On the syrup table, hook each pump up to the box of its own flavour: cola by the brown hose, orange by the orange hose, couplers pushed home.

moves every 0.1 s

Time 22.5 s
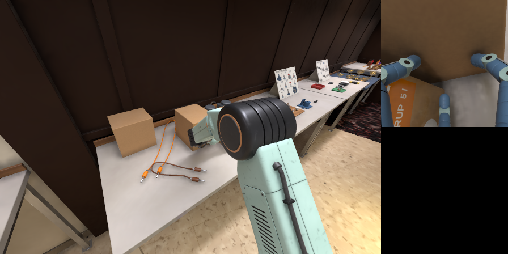C533 R543615408557546568506580440081t500455645i543527647m457525647e528532300

R522502517t500495502
R531504522499503501500t500492502
R540505526t500488503i502496501
R544506527t500484504
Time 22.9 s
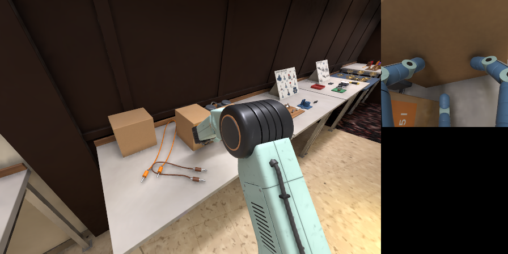C533 R551615414559545568507580441076t500460644i540527646m457525647e530534303

R541506525t500482504i505496501
R532503519t500480503i505497501
R524502513t500481502
Rt500482502
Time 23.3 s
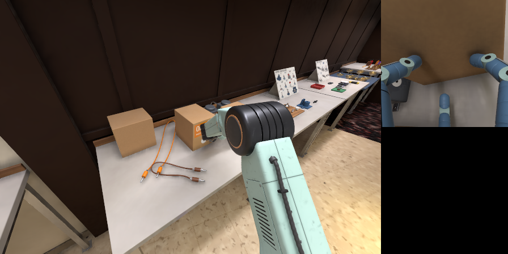C533 R558616418558545567507580440080t500454646i542524646m457525647e534536306

R514501507t500481501i504499501
Rt500481501
Rt500481500
Rt500480500i505501500
